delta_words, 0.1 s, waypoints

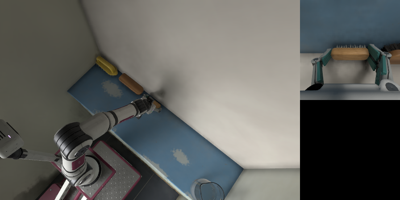R 33 1128 365, 31 88 37, -77 0 64, 94. Camera 1151, 1 95 32, 100 -1 0

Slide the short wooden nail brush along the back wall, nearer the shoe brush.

R left 6 down 2 away 16 tipaway 0 close 10
